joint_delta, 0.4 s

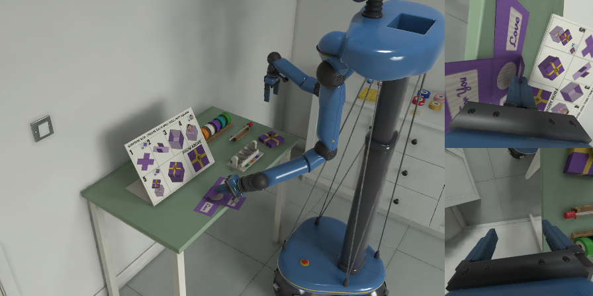R joints 7 24 85 0 -110 -7, 571 -277 142, 0 0 -100, 0 100 0, 94. L joints 55 -11 92 55 -49 -163, 424 467 40, 84 12 -53, 52 7 85, 5. Torso joints 743. Base. Camera -446 1758 1356, 45 -68 -57, -83 -56 1

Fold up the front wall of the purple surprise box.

L455524554323428673495 B500500500
